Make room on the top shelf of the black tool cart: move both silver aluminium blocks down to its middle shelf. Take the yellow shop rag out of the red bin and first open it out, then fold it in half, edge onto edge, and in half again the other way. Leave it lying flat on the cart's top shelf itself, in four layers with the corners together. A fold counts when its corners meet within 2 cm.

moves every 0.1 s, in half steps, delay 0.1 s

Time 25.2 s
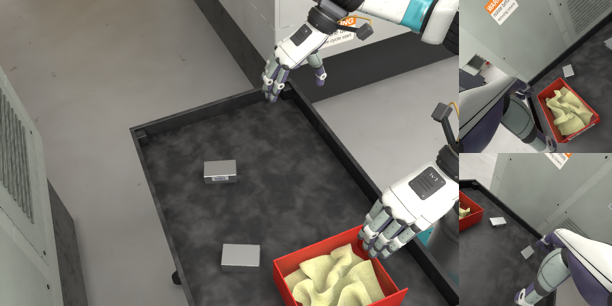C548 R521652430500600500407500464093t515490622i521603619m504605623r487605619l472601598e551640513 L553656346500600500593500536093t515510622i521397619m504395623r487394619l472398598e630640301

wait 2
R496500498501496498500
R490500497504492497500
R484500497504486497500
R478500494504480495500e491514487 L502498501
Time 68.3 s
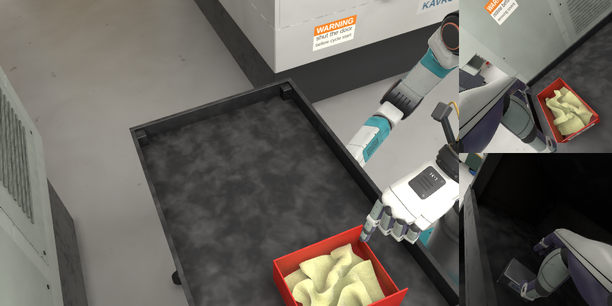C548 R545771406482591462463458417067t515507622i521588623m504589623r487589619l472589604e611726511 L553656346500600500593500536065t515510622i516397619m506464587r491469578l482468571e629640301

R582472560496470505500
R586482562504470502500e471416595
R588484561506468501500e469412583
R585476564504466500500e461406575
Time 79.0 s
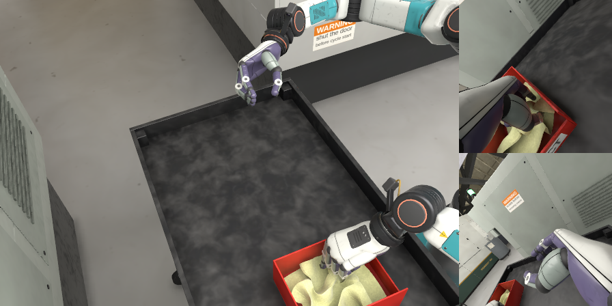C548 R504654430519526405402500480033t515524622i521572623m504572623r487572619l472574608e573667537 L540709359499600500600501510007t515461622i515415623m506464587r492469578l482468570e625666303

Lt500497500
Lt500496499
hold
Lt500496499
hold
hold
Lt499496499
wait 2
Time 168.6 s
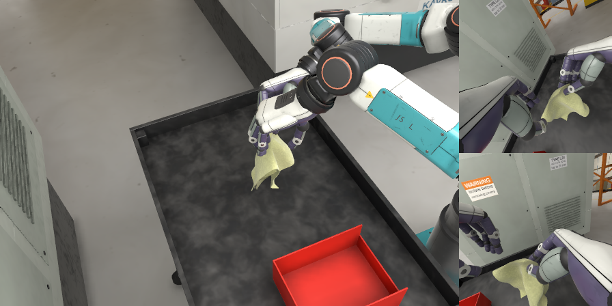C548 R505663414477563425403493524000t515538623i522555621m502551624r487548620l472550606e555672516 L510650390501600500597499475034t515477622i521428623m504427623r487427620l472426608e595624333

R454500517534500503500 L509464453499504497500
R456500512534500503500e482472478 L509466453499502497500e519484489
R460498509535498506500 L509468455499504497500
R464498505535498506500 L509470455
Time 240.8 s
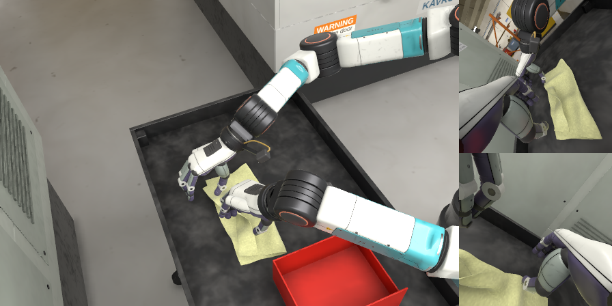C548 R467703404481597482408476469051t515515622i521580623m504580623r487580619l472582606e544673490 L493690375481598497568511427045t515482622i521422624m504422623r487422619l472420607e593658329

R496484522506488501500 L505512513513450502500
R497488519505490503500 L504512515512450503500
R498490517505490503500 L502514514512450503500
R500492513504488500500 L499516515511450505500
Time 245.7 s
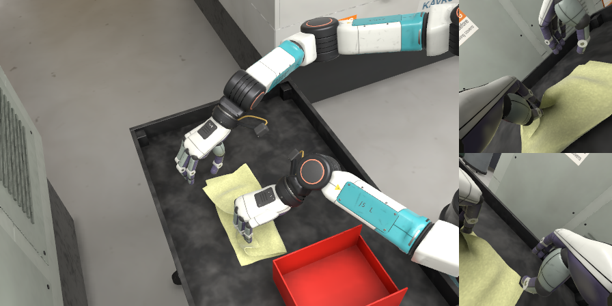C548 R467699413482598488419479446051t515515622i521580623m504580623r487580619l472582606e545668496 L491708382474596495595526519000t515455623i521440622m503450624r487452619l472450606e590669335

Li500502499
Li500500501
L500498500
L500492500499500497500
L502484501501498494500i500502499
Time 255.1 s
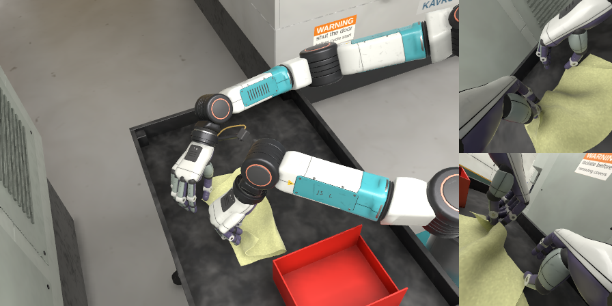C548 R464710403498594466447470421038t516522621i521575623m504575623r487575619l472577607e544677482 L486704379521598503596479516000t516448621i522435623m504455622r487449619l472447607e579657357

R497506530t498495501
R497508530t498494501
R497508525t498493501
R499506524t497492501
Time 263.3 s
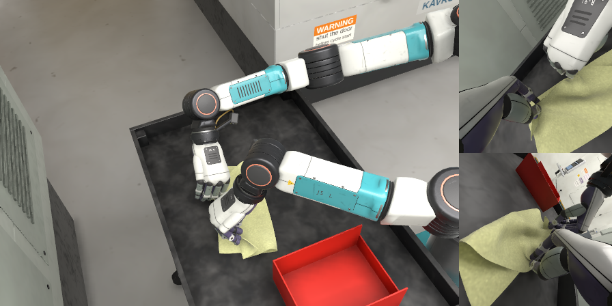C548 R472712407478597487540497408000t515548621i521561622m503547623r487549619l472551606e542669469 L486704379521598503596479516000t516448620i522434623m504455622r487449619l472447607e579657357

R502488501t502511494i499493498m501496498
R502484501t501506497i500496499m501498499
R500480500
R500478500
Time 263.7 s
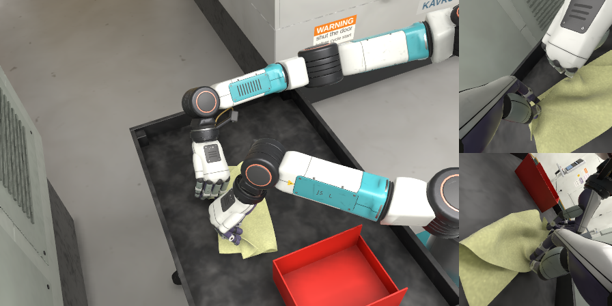C548 R472709407478597487540497408000t515548620i521561622m504547623r487549619l472551606e541668470 L486704379521598503596479516000t516448620i522434623m504455622r487449619l472447607e579657357

R501484498
R502492501
hold
hold
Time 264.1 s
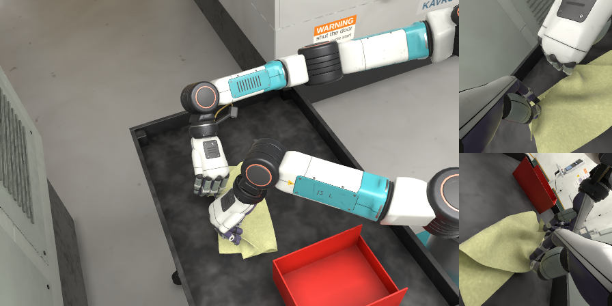C548 R472707407477597487540497408000t515548621i521561622m504547623r487549619l472551606e541667470 L486704379521598503596479516000t516448620i522434623m504455622r487449619l472447607e579657357

hold
R507490504500504500500 L505492503501502503500
R516482508499506502500 L509486504499504506500
R523474511499508502500 L514478507498506508500
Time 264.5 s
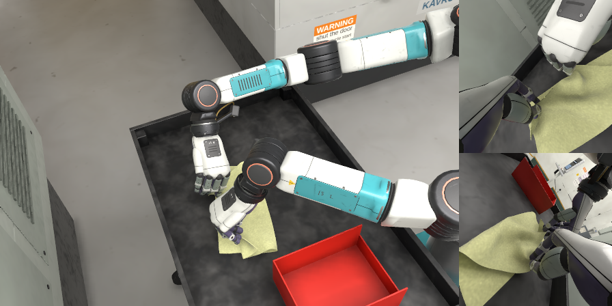C548 R474705408477596488537497407000t515548620i521561622m504547623r487549619l472551606e541669474 L487703380519598503597481514000t516448620i522434623m504455622r487449619l472447607e580658354

R529468514499510502500 L515474510498506508500
R531466515499512502500 L515474510500506509500
R532466516499512502500 L517474511500508509500
R535468515499510502500 L520474510500508509500
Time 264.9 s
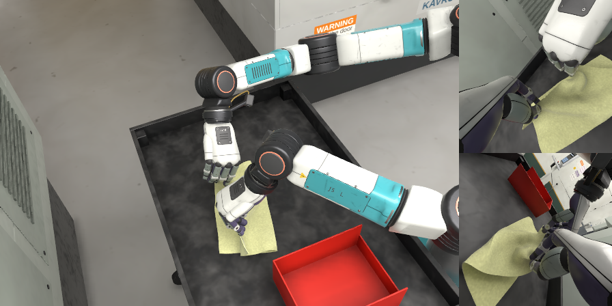C548 R480698411474596490529498404000t515548620i521561622m504547623r487549619l472551606e543671487 L490697382512599501599488509000t516448620i522434623m504455622r487449619l472447607e582657347

R537470516497510501500t501508496i499495499m501497498 L522476511500508509500
R539476517497512501500t501506497i499496499e514498554 L523478511500508509500
R541480516499512502500t501508497i499495499 L525482512500508509500
R543482517499512502500t501510495i500493498m500496498 L527484513500508509500
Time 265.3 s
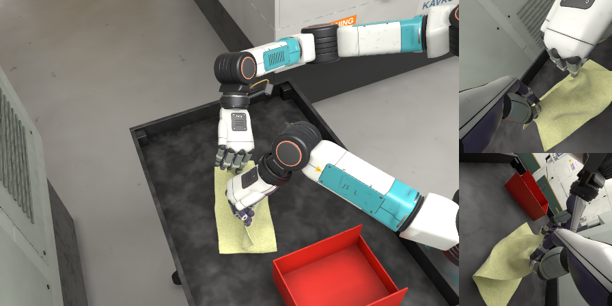C548 R489692414471595491521497402000t516548621i521561622m504547623r487549619l472551606e546671498 L495693385505600500600495503000t516447620i522434623m504455622r487449619l472447607e585658340

R543484517499510502500t501512494i500492498m500495498 L530484512500508509500
R543486517500510500500t502514493i499491498 L528486511501508507500
R540486513500510500500t502516492i499490497m501494497 L525488512501508507500
R532490511500508500500t502517491i499489497 L522490511499506506500
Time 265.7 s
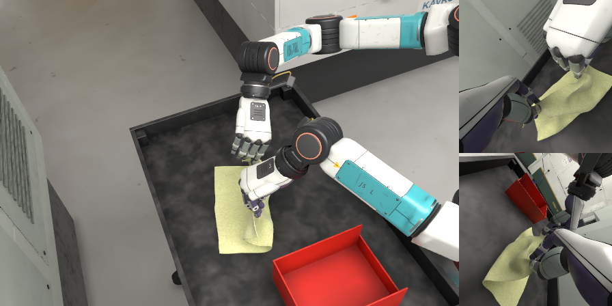C548 R498689418470595493512497401000t516548620i521561622m504546623r487549619l472551606e550671507 L501690387498600500600502497000t516447620i522434623m504455622r487449619l472447607e589659334

R524494510500506500500 L517492506500504504500e510496485
R513496504t501513493i499491498m500496498 L509496504
Rt501507497i500494499m500498499
Rt500505498i500496499
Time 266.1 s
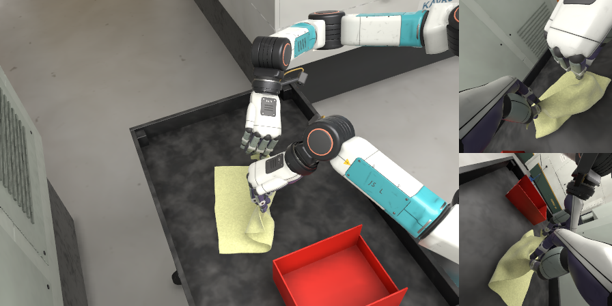C548 R501688419469595494510497401000t516548620i521561623m504546622r487549619l472551606e551670510 L503689388496600500600504495000t516447620i522434623m504455622r487449619l472447607e590658333

hold
R502498501
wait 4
R496500500 L497500501497506501500
R491502500500502500500 L493500501497512501500
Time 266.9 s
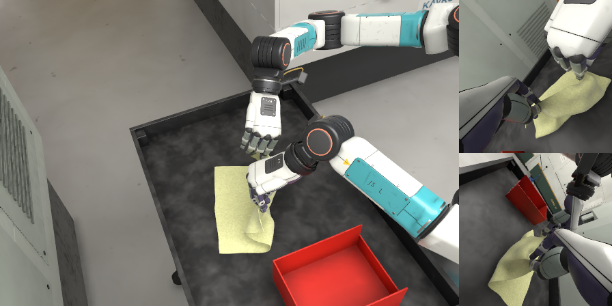C548 R501688419469595494510497401000t516548621i521561623m504546623r487549619l472551606e551670510 L503689388496600500600504495000t516447620i522434623m504455622r487449619l472447607e590658333

R488504501 L488502501497518501500
R484504501 L486502502495524502500
R479506501 L481504502494528504500
R477508502 L477506502492532503500
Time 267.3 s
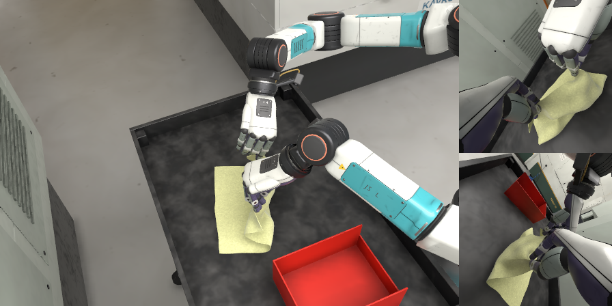C548 R498689419470595494509497400000t516548621i521561623m504546623r487549619l472551606e550671508 L500690388495600497598504479000t516447620i522434623m504455622r487449619l472447607e589659334

R475510501 L475508501492536503500
R470514501 L474510503491540505500
R470516501 L472514502491540505500
R470518501 L472516502491538505500
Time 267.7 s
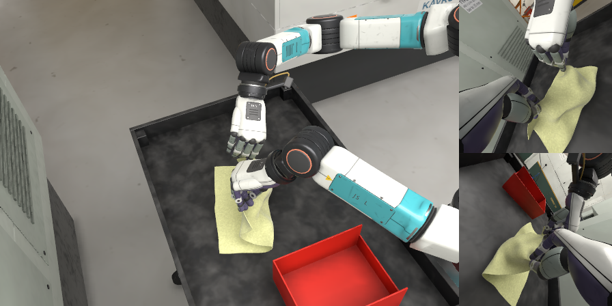C548 R491692420470595494509497400000t516548621i521561623m504546623r487549619l472551606e549672505 L494692389491599493588504452000t516447620i522434623m504455622r487449619l472447607e587660338

R471520504 L475518501492536507500
R475520501 L478518500493532505500
R479518501 L479516501496528505500
R481514502 L484514501496522505500
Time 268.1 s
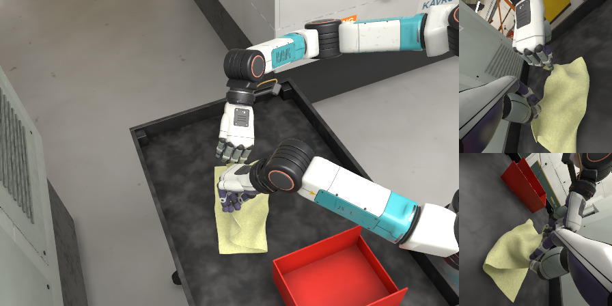C548 R485697420470595494509497400000t516548621i521561623m504546623r487549619l472551606e548673502 L488696389485598490572504431000t516447620i522434623m504455622r487449619l472447607e584661344

R487510500 L488510501496516505500
R492506498 L493506501496512503500
R497504501 L497502501
R499500502
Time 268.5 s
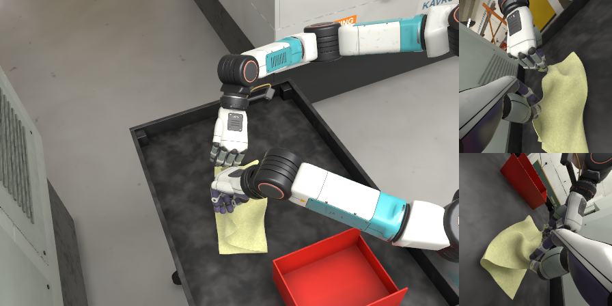C548 R483699420470595494509497400000t516548621i521561623m504546622r487549619l472551606e548674501 L485698389482598489563503423000t516447620i522434623m504455622r487449619l472447607e583662347

L501498498
hold
hold
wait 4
R496508500 L491508500499500502500
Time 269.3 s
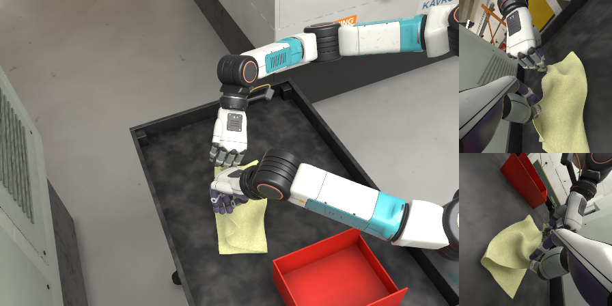C548 R482699420469595494509497400000t516548621i521561623m504546622r487549619l472551606e548674501 L485698389482598489563503423000t516447620i522434623m504455622r487449619l472447607e583662347

R488516501 L482516500498500504500
R485522499 L478522500496500503500
R485524499 L476524499496500503500
R489522499 L479526498498500504500
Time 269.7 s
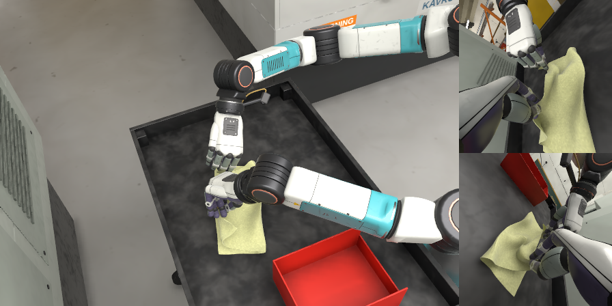C548 R479704420470595494509497400000t516548621i521561623m504546623r487549619l472551606e548675499 L480703389480597488563503423000t516447620i522434623m504455622r487449619l472447607e581663353

R491520500 L481524497498500504500
R493518501 L486520497498500504500
R495514502 L491518500t501484491i499512497r500499500l500499500
R497506501 L496510500t500496496i499506499m500495501r499493501l499493501
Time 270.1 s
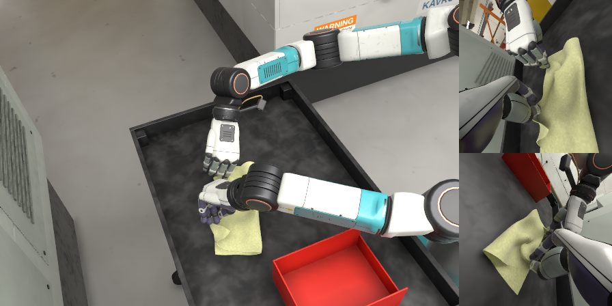C548 R477708420470595494509497400000t516548621i521561623m504546622r487549619l472551606e548677497 L477708388478597487563504423000t516447620i522434623m504455622r487449619l472447607e579664357

Lt499518502i499496500m499477504r500484501l499484501
Lt499533502i499489500m499468503r500476501l500479500
Lt499534502i500487500m499477501r501482500l500484500
L500500500t499522500i500491500m501487498r501491498l501490499
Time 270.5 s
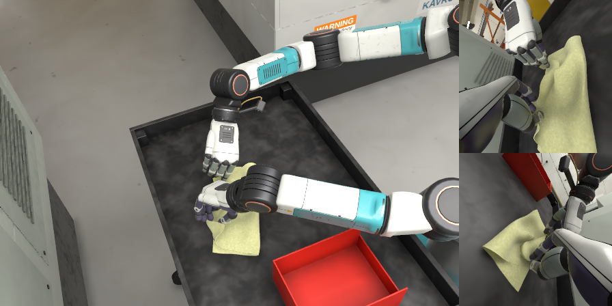C548 R477708420469595494509497400000t516548621i521561623m504546622r487549619l472551606e548677497 L476708388478597487563504423032t516474622i521424623m503430624r487426621l471427608e579664358

Lt499509500i500496500m501488498r501494498l502495499
Lm501489498r500495498l501496499
Lm500490499r500496499
L500498500i500502500
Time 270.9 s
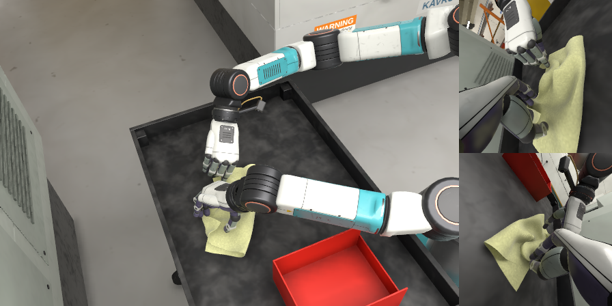C548 R477708420469595494509497400000t516548621i521561623m504546622r487549619l472551606e548677497 L476708388478597487563504423048t515483622i521418623m505421621r488418618l472421607e579664358

Li500504500r500501500
L497498501r500503500e497490505
L496498500i499505499m500496501r500504501e496486509
L494498499i499506500r500505501e496488509
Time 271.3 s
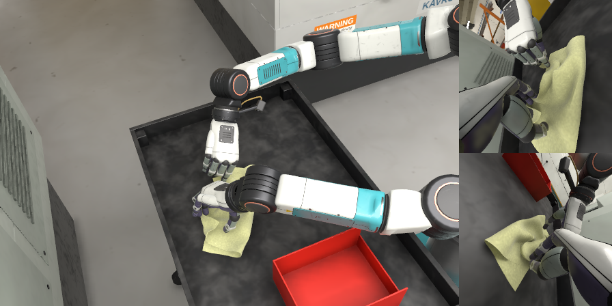C548 R477708420469595494509497400000t516548621i521561623m504546622r487549619l472551606e548677497 L476708388478597487563504423048t515483622i521419623m504421621r487418619l472421607e579663359

Re499496502 L494500499i499506499m499496502r500505501e496492509
L496498500i500506500m499496502e497492512
L496498500r501504500e497490514
L496498500r501504500
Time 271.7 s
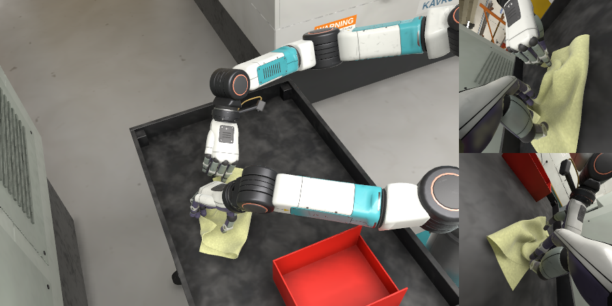C548 R477708420469595494509497400000t516548621i521561623m504546622r487549619l472551606e548676498 L474708388478597487563504423046t515483622i521422623m504422622r487421620l472421607e578661362

L494500499
L496498500m500495502
L497498501r500504499
L496498498i499504500
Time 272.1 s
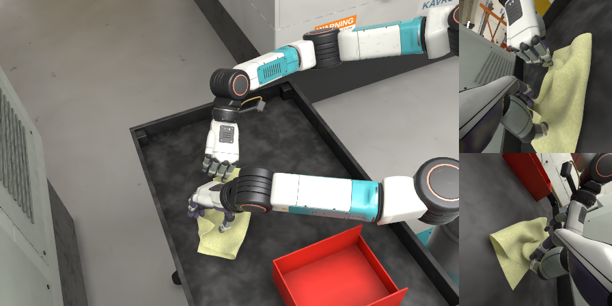C548 R477708420469595494509497400000t516548621i521562623m504546622r487549619l472551606e548676498 L473708388478597487563504423045t515483622i521423623m504423623r488422620l472421607e577660365

hold
hold
Lm499493500
Li500503500r501502500
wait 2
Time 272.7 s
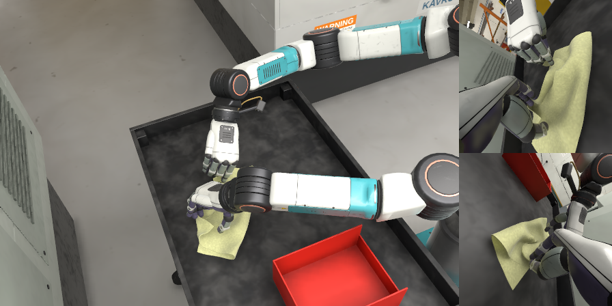C548 R477708420469595494509497400000t516548621i521562623m504546622r487549619l472551606e548676498 L473708388478597487563504423045t515483622i521422623m504423623r488422620l472421607e577659367

hold
Lm500493500
R500498500 L500496500
R500492500 L501484498
R501486498 L503468495m500493501
R503480499 L504456491
R502478501 L505450489i499503499
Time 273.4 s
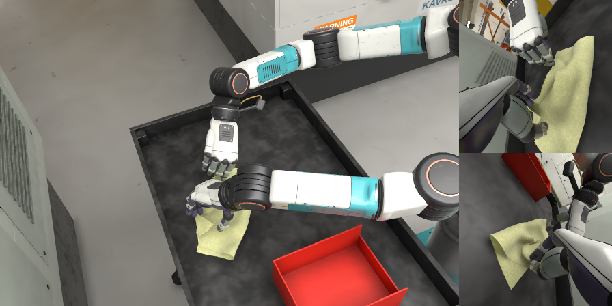C548 R477706420469595494509497400000t516548621i521562623m504546622r487549619l472551606e547675497 L473704387478597487563504423046t515483622i521422623m504423622r488422620l472421607e577657364

R501474503499500502500 L508450488500498500500e508470466
R504470502498498504500 L513452486503494499500t500498500i500502500m500497501l500502500e510474456
R507464504496496507500 L519456478508488497500t500494499i500501500m500503500r500506500l500505501
R511460505494494513500t500507497i499494499 L526464475512482497500i500501500m500504500r500505500
